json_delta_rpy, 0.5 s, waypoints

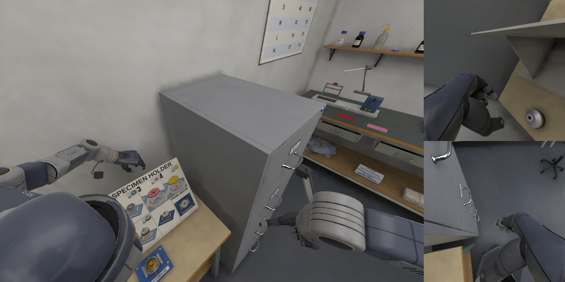R 377 -29 320, 0 55 -83, 55 -70 -47, 96, tips 15 -12 123, 21 106 124, 4 106 125, -13 107 122, -28 104 102. L 384 620 195, 20 14 -97, -74 67 -6, 21, tips 15 -22 124, 15 -72 125, 6 -44 74, -10 -40 66, -21 -39 60. Base. Camera 109 44 790, 69 38 -62, 48 -88 0

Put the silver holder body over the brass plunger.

{"right": {"position": {"x": -0.2, "y": -0.2, "z": 0.0}}, "left": {"position": {"x": 5.7, "y": 20.5, "z": -114.2}, "rotation": {"roll": 2.4, "pitch": 2.2, "yaw": 9.8}, "thumb": {"thumb_x": 0.1, "thumb_y": 0.2, "thumb_z": 0.0}, "index": {"index_x": -0.1, "index_y": 0.2, "index_z": 0.0}, "middle": {"middle_x": 0.2, "middle_y": 0.3, "middle_z": -0.2}, "ring": {"ring_x": 0.0, "ring_y": -0.1, "ring_z": -0.6}, "little": {"little_x": 0.2, "little_y": 0.0, "little_z": 0.1}}, "base": {"forward": -0.1, "left": 0.0, "turn_left": 0.0}}
